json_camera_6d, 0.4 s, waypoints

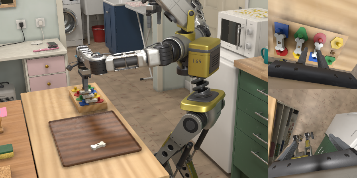R 124 -400 2280, 3 93 36, 54 -32 78, 110. L -265 -6 2037, 3 93 36, -35 -33 88, 31. Base. Camera 800, -3 -93 -36
{"right": {"position": [0.124, -0.400, 2.280], "rotation": [-0.844, -0.170, 0.509, 0.536, -0.319, 0.782], "gripper": 0.110}, "left": {"position": [-0.265, -0.006, 2.037], "rotation": [-0.937, 0.150, -0.315, -0.348, -0.331, 0.877], "gripper": 0.031}, "base": [0.000, 0.000, 0.000]}

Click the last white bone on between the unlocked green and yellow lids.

{"right": {"position": [0.124, -0.400, 2.279], "rotation": [-0.844, -0.170, 0.509, 0.536, -0.320, 0.782], "gripper": 0.110}, "left": {"position": [-0.231, 0.045, 1.887], "rotation": [-0.902, 0.178, -0.393, -0.430, -0.313, 0.847], "gripper": 0.031}, "base": [0.000, 0.000, 0.000]}
